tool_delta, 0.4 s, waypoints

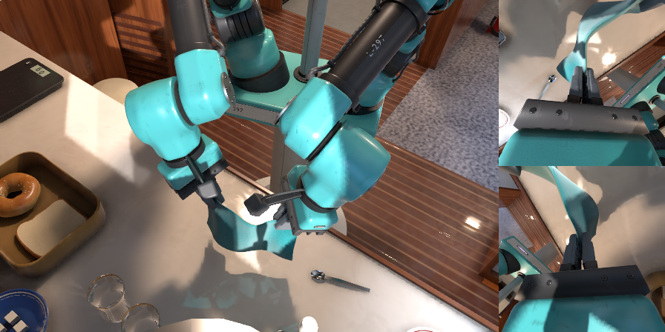R -61 582 434, 35 93 -13, -76 20 -61, 6. L 67 580 385, -36 92 13, -16 -20 97, 5. Camera 714, 1 76 66, 100 -1 0

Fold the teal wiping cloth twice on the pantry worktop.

R518487510501507533501 L499492499492502483498
